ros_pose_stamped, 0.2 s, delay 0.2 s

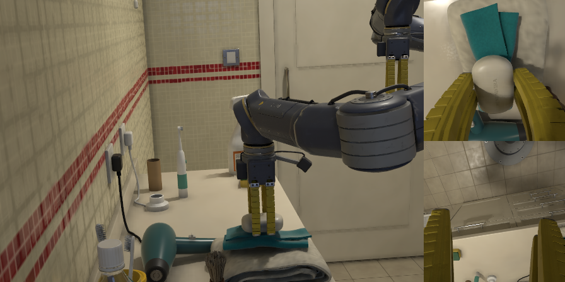R 365 0 305, 0 0 -100, -33 94 0, 110. L 509 466 98, 0 0 -100, -57 82 0, 51. Camera -31 1419 533, 55 -80 -22, -83 -56 -5
right_pose: {position: {x: 0.3652, y: -0.0001, z: 0.3050}, orientation: {x: 0.167, y: -0.986, z: -0.001, w: 0.001}}
right_gripper: {position: 0.1101}
left_pose: {position: {x: 0.5087, y: 0.4661, z: 0.0981}, orientation: {x: -0.301, y: 0.954, z: -0.002, w: 0.001}}
left_gripper: {position: 0.0507}

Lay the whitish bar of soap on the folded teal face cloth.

right_gripper: {position: 0.1102}
left_pose: {position: {x: 0.5104, y: 0.4669, z: 0.0889}, orientation: {x: -0.301, y: 0.954, z: -0.002, w: 0.001}}
left_gripper: {position: 0.0424}
